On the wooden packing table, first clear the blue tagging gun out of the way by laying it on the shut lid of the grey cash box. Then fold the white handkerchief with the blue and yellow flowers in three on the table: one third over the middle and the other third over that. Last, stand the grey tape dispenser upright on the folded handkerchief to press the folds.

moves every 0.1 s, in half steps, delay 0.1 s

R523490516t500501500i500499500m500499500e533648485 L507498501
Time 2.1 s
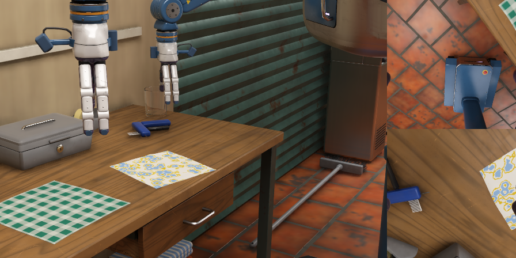C517 R483604678500600500522500402126t500425646i512574647m488574647e555514711 L461568491500600500478500597126t500575645i512426647m488426647e536470509

Rt500512500i500488500m500488500
hold
Rt500510499i500490499m500490499
Rt500507499i500490499m500490499
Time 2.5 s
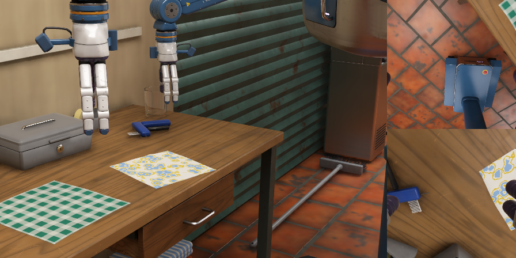C517 R483604678501600499522499403109t500436646i512562647m488562647e557522711 L461567491500600500478500597126t500575645i512426647m488426647e536470509

R523490516502500504500t500506500i500489500m500489500
R523490518t500506500i500488500m500488500
Rt500506500i500488500m500488500
Rt500507500i500488500m500488500 L505498502
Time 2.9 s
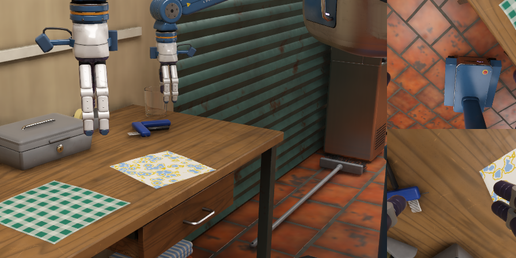C517 R483604678501600500523500403088t500444646i512549647m488549647e557522711 L461567491500600500478500597126t500575645i512426647m488426647e536470509

Rt500508500i500488500m500488500
Rt500509500i500488500m500488500
R521488519t500509500i500489500m500489500
R516490526503496507500t500509500i500495500m500495500
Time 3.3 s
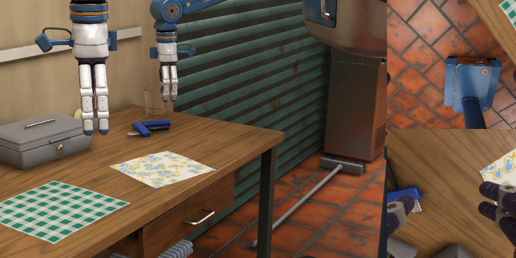C517 R482604678501600500522500403064t500454646i512535647m488535647e557522711 L461567491500600500478500597126t500575645i512426647m488426647e536470509

R504492538507492512500t500510500i500496500m500496500
R492500545513486514500t500512500i500498500m500498500
R507502530510484517500t500504499i500494499m500494499
R469492568521470528500t500502500i500499500m500499500
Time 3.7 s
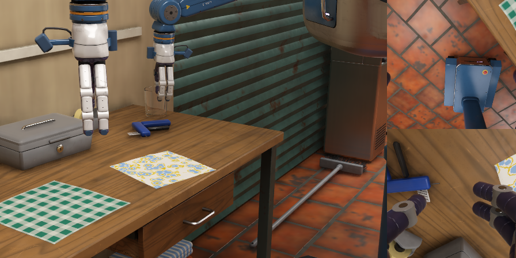C517 R478605682493600505530507405046t500466646i512530647m488530647e558525711 L461567491500600500478500597126t500575645i512426647m488426647e536470509

R443486589533458529500t500505499i500497499m500497499
R460482563525458533500t500512498i500493499m500493499
R434460579541446539500t500502500i500502500m500502500
R408436565547432543500i500504501m500504501
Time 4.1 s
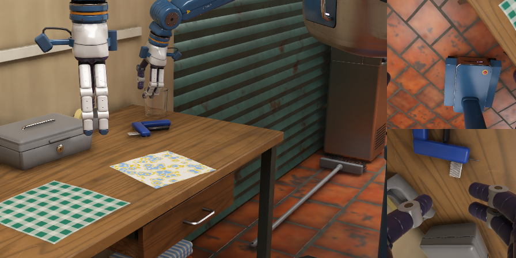C517 R464604694469593518552532421034t500474644i512524646m488524646e558523711 L460567491500600500478500597126t500575645i512426647m488426647e536470509

R427432543538432542500
R425418533550428544500
R431398511561414549500
R442390506583394549500e487460501
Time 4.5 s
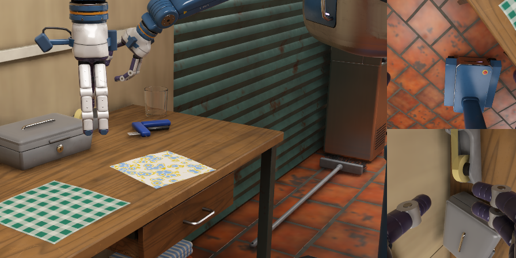C517 R440590701433571520566570473042t500470645i512529647m488529647e557521711 L460567491500600500478500597126t500575645i512426647m488426647e536470509

R457386491599384537500e468422492
R478388464579396535500e485464496
R508410448569392537500
R540430456579384535500
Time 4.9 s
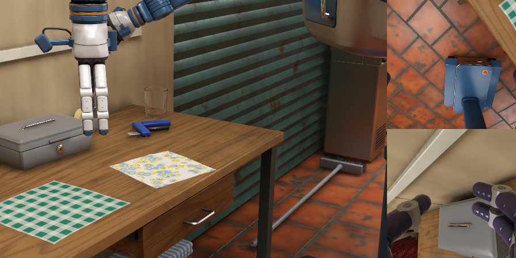C517 R423570694411544490529573562043t500470645i512529647m488529647e554511711 L460568491500600500478500597126t500575645i512426647m488426647e536470509

R566456466598386524500
R585470474600392519500
R600488484596396514500
R607502499588400507500
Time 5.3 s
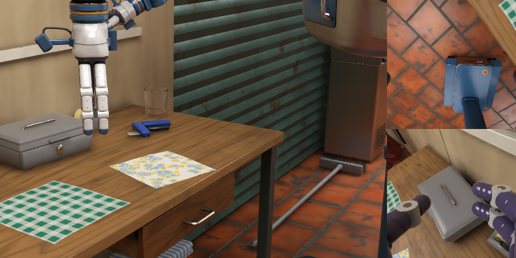C517 R430566686429552453452513587043t500470645i512529647m488529647e552506710 L460567491500600500478500597126t500575645i512426647m488426647e536470509

R610508517581404499500
R608508531571408493500
R605506543564414487500
R599500550555420482500
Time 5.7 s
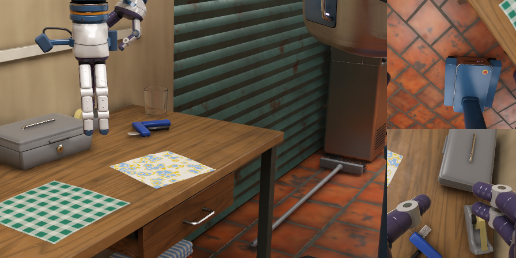C517 R449571691468583454406477525043t500470645i512529647m488529647e549498708 L461567491500600500478500597126t500575645i512426647m488426647e536470509

R590490554547430477500
R580484552538442477500
R569480546530454478500
R559478540522464481500
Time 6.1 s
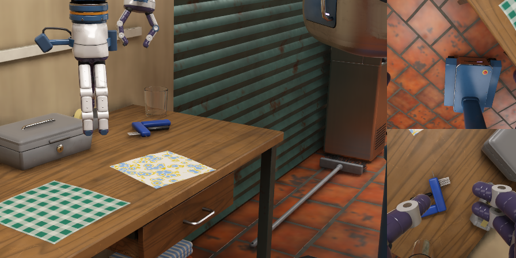C517 R460570700495595470403489481043t500470645i512529647m488529647e545491704 L460567491500600500478500597126t500575645i512426647m488426647e536470509

R547480527515476485500
R536484517509486490500
R528488509504494494500
hold
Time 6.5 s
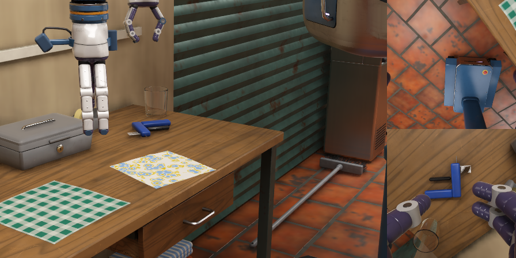C517 R466568706507598480407500464043t500470645i512529647m488529647e543488702 L460567491500600500478500597126t500575645i512426647m488426647e536470509

hold
R519494503
hold
hold
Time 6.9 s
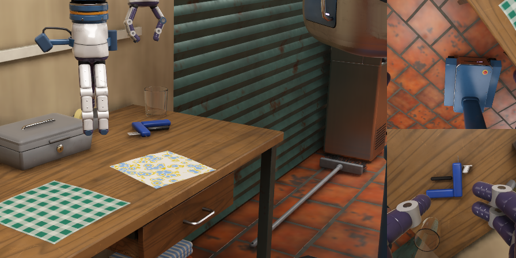C517 R466568706508598480407500464043t500470645i512529647m488529647e542487702 L460567491500600500478500597126t500575645i512426647m488426647e536470509

R521500502e454488466 L507504501e473560494
R521510502e454498466 L507514501e473570494
R519522503e453510464 L507526501e473582494
R519530503e453520464 L505534502e473590494
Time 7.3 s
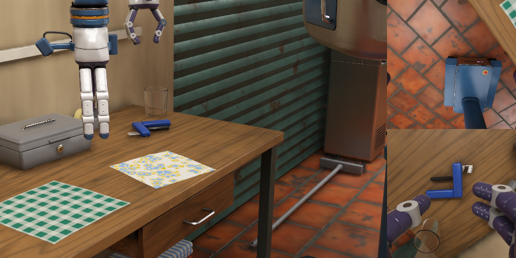C517 R466572706508598480407500464043t500470645i512529647m488529647e542490702 L461571491500600500478500597126t500575645i512426647m488426647e536473509

R518536501e454524466 L505542502e472596495
R518546501e452528465 L505550502e471600493
R519540503e452526465 L504544500e471596493
R519530503e457522467 L504536500e473592494
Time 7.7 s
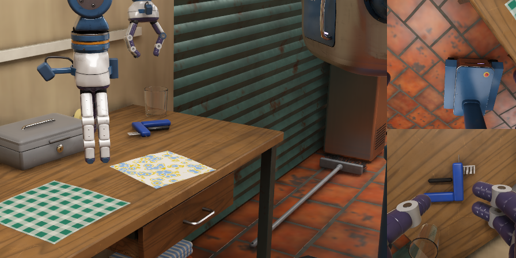C517 R466581706508598480407501464043t500470645i512529647m488529647e541497701 L461580491500600500478500597126t500575645i512426647m488426647e536480509

R518530501e457522467 L507534501e475590493
R518530501e457524467 L507534501e475590493
R518534501e457526467 L505538502e475592493
R516532502e457524467 L505536502e475592493
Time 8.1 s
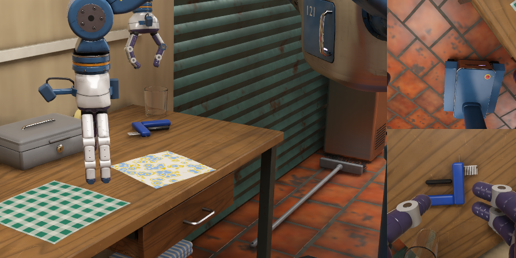C517 R466589706508598480407500464043t500470645i512529647m488529647e541505701 L461588491500600500478500597126t500575645i512426647m488426647e536489508

R516530502e457524467 L505536502e476590495
R519532503e457526467 L504538500e475592493
R519534503e458526468 L504538500e475592493
R516534502e458526468 L507536501e475588493
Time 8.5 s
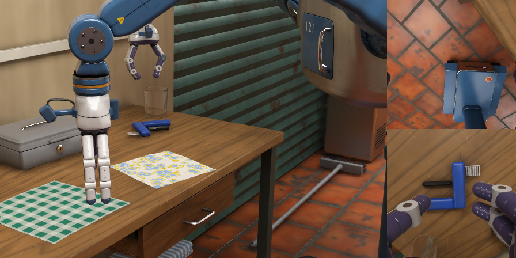C517 R466597706508598480407500464043t500470645i512529647m488529647e541513701 L461597491500600500478500597126t500575645i512426647m488426647e535498508

R516532502e458526468 L505534502e476588495
R516530502e459526468 L505534502e476588495
R516532502e459528468 L505538502e476590495
R516534502e459528468 L505538502e476590495
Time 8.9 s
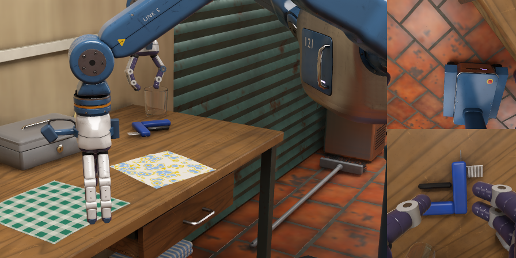C517 R466607706508598480407500464043t500470645i512529647m488529647e541524701 L461606491500600500478500597126t500575645i512426647m488426647e535508509

R516536502e460528469 L504538500e475590493
R516534502e460526469 L504536500e477588493
R516530502e460526469 L506534499e478586494
R516532502e460528469 L507536501e478586494
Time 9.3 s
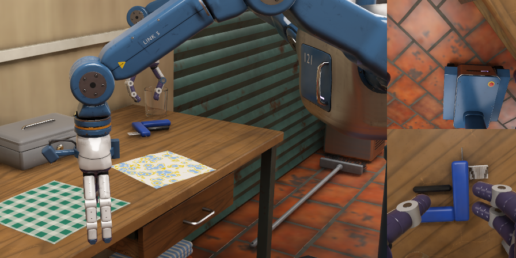C517 R466614706508598480407500464043t500470645i512529647m488529647e541530701 L461614491500600500478500597126t500575645i512426647m488426647e535515508

R516532502e460528469 L505536502e478588494
R515532500e461528471 L505536502e476588495
R515530500e463528470 L505534502e478586494
R515522500e466526472 L504526500e481582495
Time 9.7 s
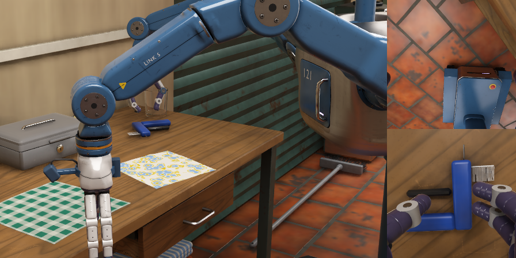C517 R466623706508598480407500464043t500470645i512529647m488529647e540539701 L461622491500600500478500597126t500575645i512426647m488426647e535523508

R516510502e464512472 L504514500e481570495
Re463498470
R516496502
hold
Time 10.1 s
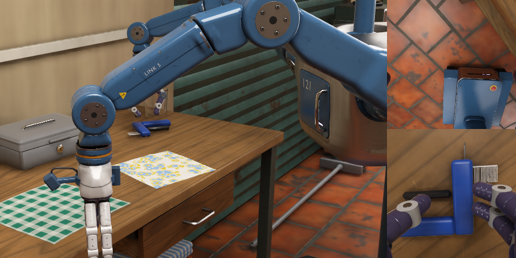C517 R466625706508598480407500464043t500470645i512529647m488529647e541544701 L461625491500600500478500597126t500575645i512426647m488426647e536528509

hold
R512498503
R502510510502500499500
R490522517503500501500
R484528518
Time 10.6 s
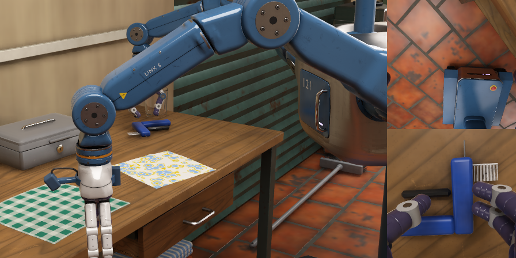C517 R465627707508598480407501464043t500470645i512529647m488529647e536544698 L461625491500600500478500597126t500575645i512426647m488426647e536528508

R488528516
R496528511501500502500
R505526507
R510522502
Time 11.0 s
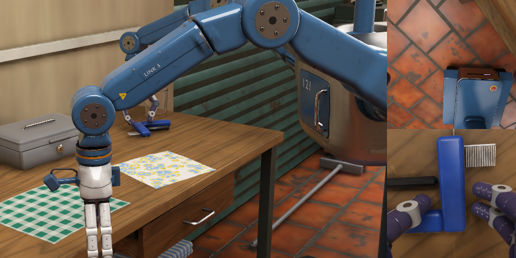C517 R460635710508598481407500464043t500470645i512529647m488529647e529547693 L461625491500600500478500597126t500575645i512426647m488426647e536528508

R513516501
R513508501
hold
hold
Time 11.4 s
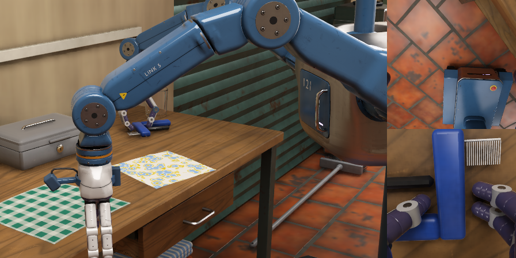C517 R460638710507598481407500463042t500470645i512529647m488529646e528548693 L461625491500600500478500597126t500575645i512426647m488426647e536528508

hold
Rt500504500i500495500m500496501
hold
Rt500504501i500495500
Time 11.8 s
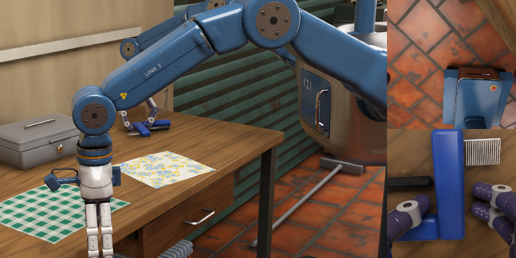C517 R460638710507598481407499463041t500470645i512528647m488528646e528548693 L461625491500600500478500597126t500575645i512426647m488426647e536528508

Rt500504500i500495500m500495500
Rt500505500i500495500m500495500
Rt500506500i500495500
Rt500505500i500495500m500495500
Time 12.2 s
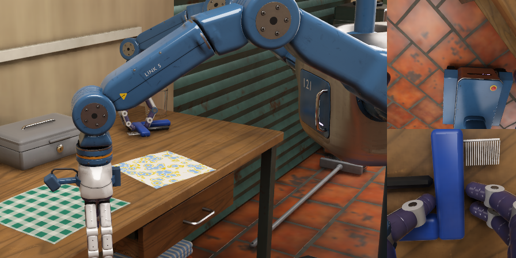C517 R460638710506598481407499463031t500476646i512522647m488527647e528548693 L461625491500600500478500597126t500575645i512426647m488426647e536528508

Rt500499500i500499500
Rm500495500
Rt500508498i500494498m500497499
Rt500519494i500486496m500488497
Rt500527489i500479492m500481494
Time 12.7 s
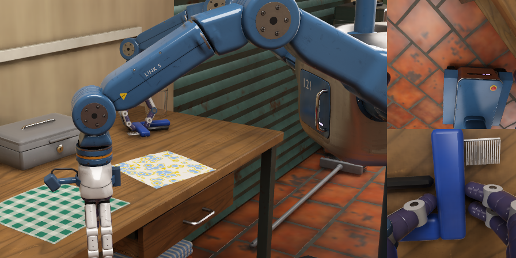C517 R460638710506598481407499463029t500477646i512521647m488525646e528548693 L461625491500600500478500597126t500575645i512426647m488426647e536528508

Rt500526487i500476490m500482494
R513498501501500497500i500475490m500482494
Rt500525488
hold
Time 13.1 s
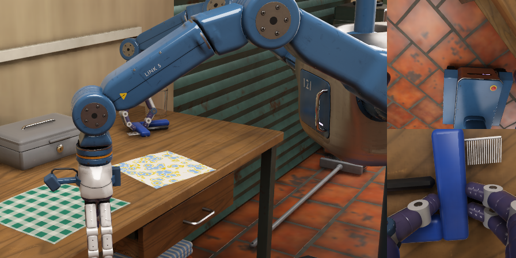C517 R460638710507598481407499463024t500481645i512521647m488522645e528548693 L461625491500600500478500597126t500575645i512426647m488426647e536528508

R516498502m500483495
hold
hold
R515470500
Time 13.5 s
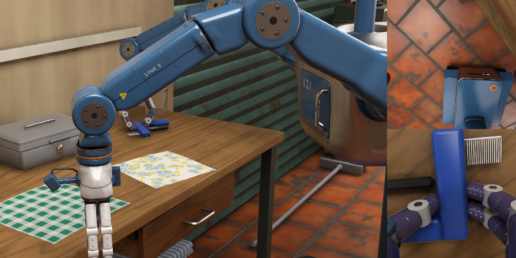C517 R460638710507598481407499463024t500481645i512521647m488522645e528548693 L461625491500600500478500597126t500575645i512426647m488426647e536528508

R515438500501504497500
R511404495502510499500t500523490i500477491m500485495
R505386487504520498500t500520491i500479492m500487496
R494394476507538495500t500523490i500477491m500485495
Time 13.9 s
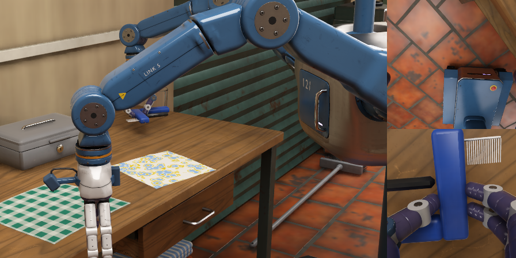C517 R459624710506598482406500467024t500481645i512521647m488522646e532543694 L461625491500600500478500597126t500575645i512426647m488426647e536528508

R485412465508554494500t500525488i500475490m500483494
R480436461509560496500
R479454461509562496500
R479474461509564496500
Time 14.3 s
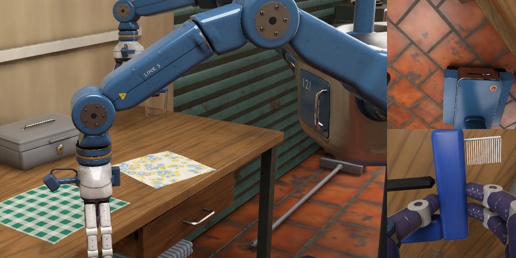C517 R453607702503599486400504505024t500481645i512521647m488522646e533534691 L460625491500600500478500597126t500575645i512426647m488426647e536528508

R476488460508566499500
R476496460507564501500
R477498462507562501500
R474496461507564501500
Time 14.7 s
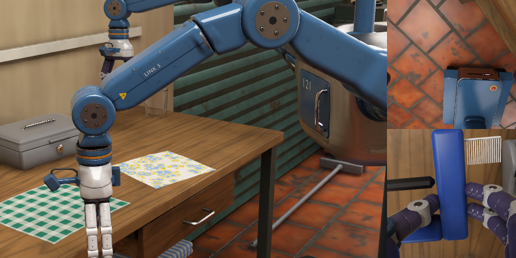C517 R446605694499600492413503550024t500481645i512521647m488522646e529530684 L461625491500600500478500597126t500575645i512426647m488426647e536528508

R476496460505566502500
R476498460504564505500
R474498461504564505500
R475498463505564507500
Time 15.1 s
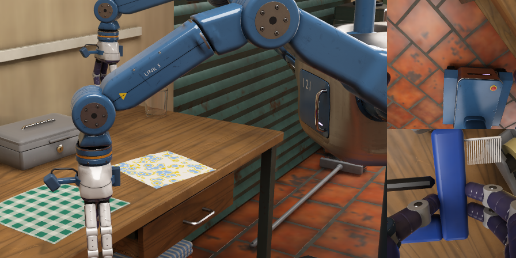C517 R438606685495600498446499584024t500481645i512521647m488522646e524527676 L461625491500600500478500597126t500575645i512426647m488426647e536528508

R474498461503564507500
R474496461501562508500
R474496461502562510500
R474500461500564511500
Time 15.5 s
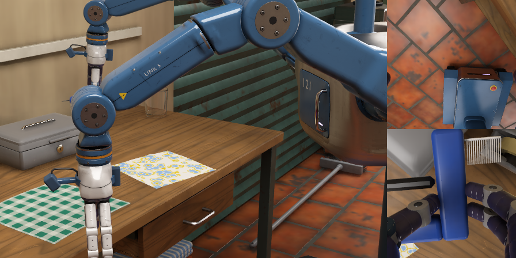C517 R429605675490599505495495600024t500481645i512521647m488522646e518526665 L461625491500600500478500597126t500575645i512426647m488426647e536528508

R474502461500564511500
R476506465500558511500
R478510466500552511500
R483510472498544510500
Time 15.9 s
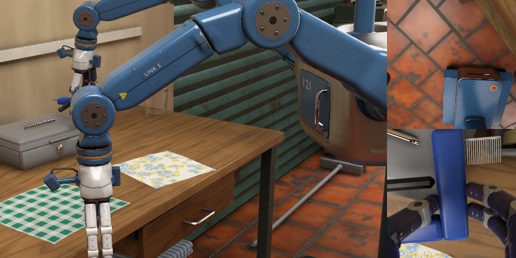C517 R423607668487599510534495594024t500481645i512521647m488522646e514527658 L461625491500600500478500597126t500575645i512426647m488426647e536528508

R488510477498540510500
R492508482500534509500
R496508486501526506500
R501502493499516503500
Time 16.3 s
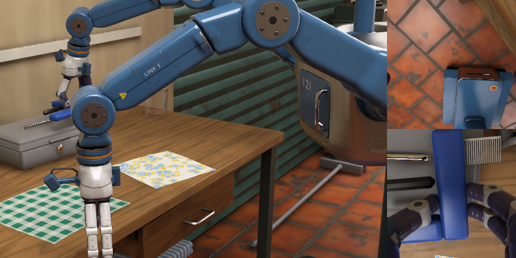C517 R418610663484598513558499581024t500481645i512521647m488522646e510530652 L461625491500600500478500597126t500575645i512426647m488426647e536528508

hold
hold
R511498504501500502500
hold
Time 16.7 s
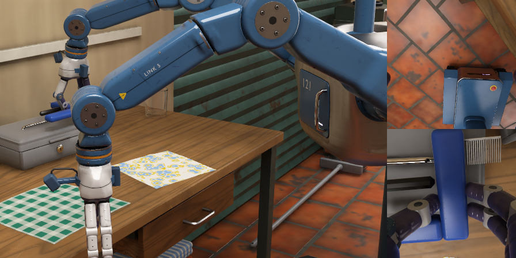C517 R417610662484598513562499579024t500481645i512521647m488522646e509531651 L461625491500600500478500597126t500575645i512426647m488426647e536528508

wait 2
R511496504
R512494503
R513494505
hold
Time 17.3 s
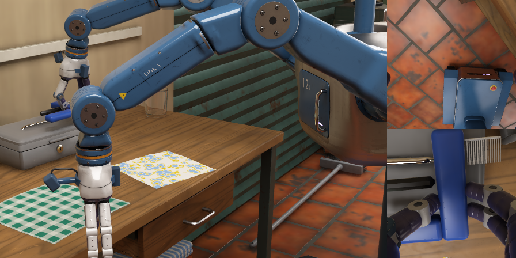C517 R417610662483598514562499579024t500481645i512521647m488522646e510530651 L461625491500600500478500597126t500575645i512426647m488426647e536528508

R511496504
hold
hold
R511512506
R514528511
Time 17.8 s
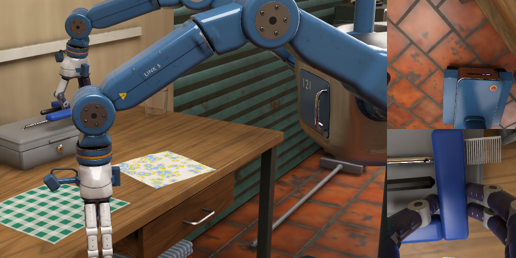C517 R418610662483598514561499579024t500481645i512521647m488522646e510530651 L461625491500600500478500597126t500575645i512426647m488426647e536528508

R514530511
R512524508 L505498502
R511516504
R511514504i500474489m500483495
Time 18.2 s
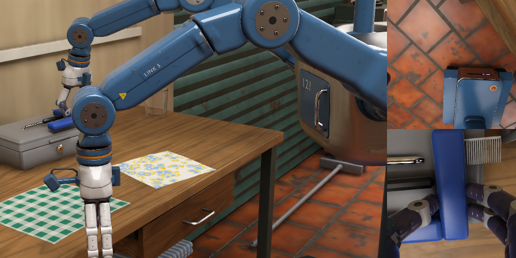C517 R418617664484598514562499579024t500481645i512521647m488522646e509532652 L461625491500600500478500597126t500575645i512426647m488426647e536528508

hold
hold
hold
R508506503t500519492i500480493m500488497
Rt500507498i500493498m500496499
